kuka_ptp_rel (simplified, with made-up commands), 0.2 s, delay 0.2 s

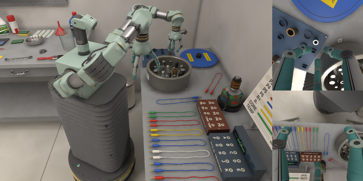R joints 126 13 -79 88 -105 137 123, 383 -8 1162, 0 0 -100, 0 100 0, 142, tips 0 -82 147, 71 41 147, -71 41 147. L joints -4 113 -1 89 -98 103 -39, 361 585 975, 0 -1 -100, 100 -9 0, 36, tips 0 26 147, 22 -13 146, -23 -13 146. Torso joints 256. Base. Camera 754 -776 1707, -37 69 -63, 89 45 -2

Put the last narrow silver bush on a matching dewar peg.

L: PTP_REL {A1 0.04, A2 -1.34, A3 -0.63, A4 0.95, A5 -0.92, A6 -1.16, A7 1.28}
L: GRIP(36.4)
